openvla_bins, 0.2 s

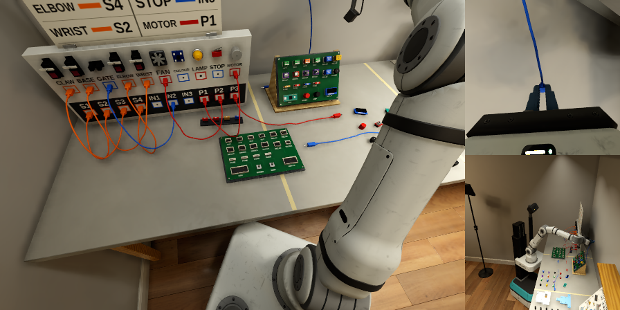R 215 -497 549, -62 -41 67, -76 54 -37, 11. Base. Head 21 56. Camera 498, 0 -56 -83

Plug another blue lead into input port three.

96 121 108 131 121 121 0 128 128 128 128 128
